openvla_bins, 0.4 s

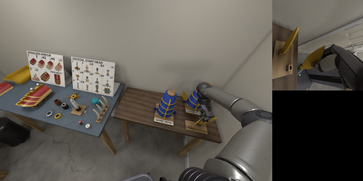R 412 177 637, -15 74 65, 48 63 -60, 0, tips 13 33 104, 20 45 105, 5 45 105, -8 36 47. Base. Head -15 46. Camera 746, 0 -69 -72

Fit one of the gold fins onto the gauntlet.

125 128 125 130 89 86 2 128 128 128 128 128 128 128 128 128 128 128 128 128 128 128 128 128
